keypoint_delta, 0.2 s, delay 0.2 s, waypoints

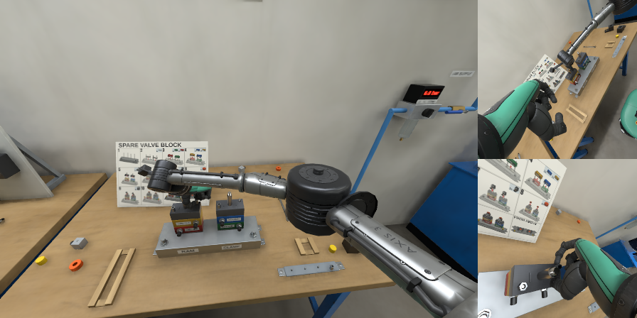R -142 437 417, 1 100 0, 45 -1 89, 1, tips 17 35 106, 23 57 109, 7 43 64, -10 41 58, -22 41 51. L -354 154 116, 0 100 0, -40 0 -91, 12, tips 17 -28 106, 17 -67 108, 6 -44 74, -10 -40 66, -21 -39 59. Base. Camera 600, 0 52 85, 100 -1 0

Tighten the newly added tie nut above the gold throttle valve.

R501501502522500490478501507t500496501i496505499m499501510r500499508l501498508 L501500500498499496501499504t500500500i500500500m500500501r500500500l500500500 B500500500
